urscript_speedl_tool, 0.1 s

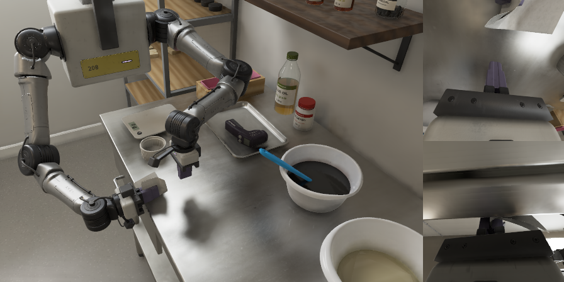R -164 754 766, 88 -6 47, -46 12 88, 2. L -74 727 815, 0 100 0, -47 0 88, 0. Base. Camera 790, 1 60 80, 100 -1 0

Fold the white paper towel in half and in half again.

speedl(in_tool([0.025, -0.021, -0.006, 0.00, -0.02, 0.25]), a=5) # right
rq_move(254) # right
speedl(in_tool([0.000, 0.000, 0.000, 0.00, 0.00, 0.00]), a=5) # left
rq_move(255) # left
set_base([0.000, 0.000, 0.00])
